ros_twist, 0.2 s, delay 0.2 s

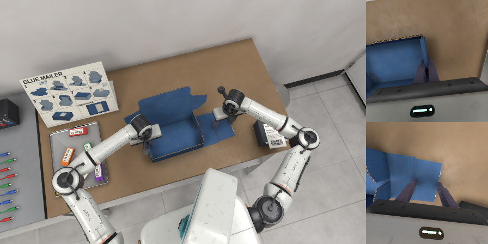R 463 -291 15, 0 2 -100, -1 -100 -2, 70. L 465 73 34, 1 1 -100, 0 100 1, 9. Base. Camera 97 40 1181, 35 -12 -93, -31 -95 1

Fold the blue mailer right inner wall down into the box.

right_twist: {linear: {x: 0.001, y: 0.025, z: 0.029}, angular: {x: -1.02, y: -0.01, z: 0.01}}
right_gripper: {position: 0.068}
left_twist: {linear: {x: 0.000, y: 0.000, z: 0.000}, angular: {x: 0.00, y: 0.00, z: 0.00}}
left_gripper: {position: 0.007}
cmd_vel: {linear: {x: 0.000, y: 0.000}, angular: {z: 0.00}}
